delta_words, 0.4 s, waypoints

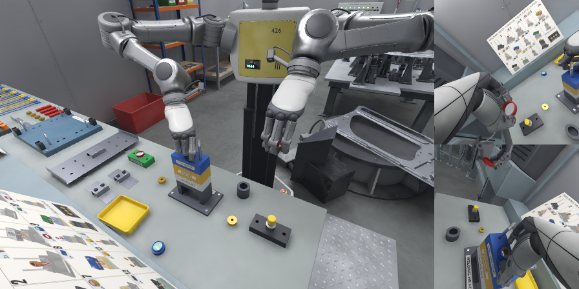R -96 381 501, 0 100 -1, 26 0 -97, 25, tips 15 22 122, 17 80 124, 7 47 80, -11 43 71. L 125 278 398, 0 100 0, 53 0 85, 30, tips 15 -28 134, 26 -73 136, 7 -74 135, -12 -68 131. Base. Camera 570, -2 57 82, 100 4 0

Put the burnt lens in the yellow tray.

R right 1 down 3 close 6t500504500i501495500m500500500r500500500 L close 15t499488497i499508498m500502500 B500500500
